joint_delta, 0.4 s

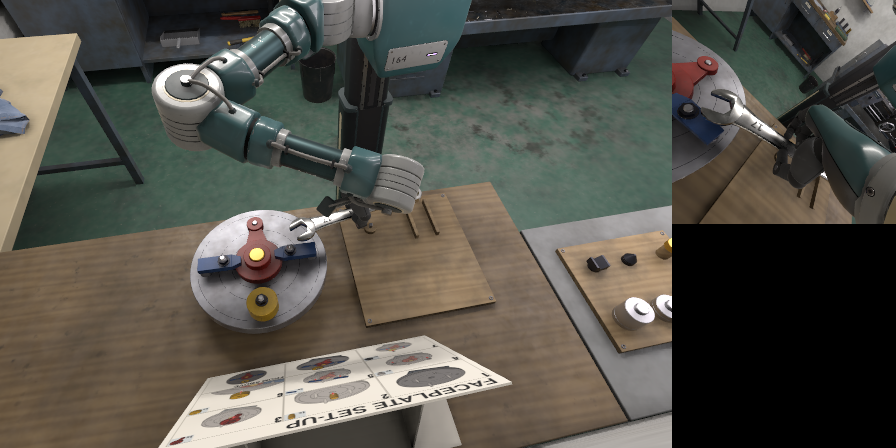R joints 87 56 -98 113 114 -103 -126, 356 -201 119, 1 2 -100, -100 -8 -1, 8, tips 17 32 107, 18 64 108, 6 45 63, -10 43 56, -22 42 51. Torso joints 751. Base. Camera 780 -385 734, -55 19 -82, 30 95 2

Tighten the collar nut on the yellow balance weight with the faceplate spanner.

R495501498500494502495492t501511495i502489495m500500500r500500500l500500500 B500500500
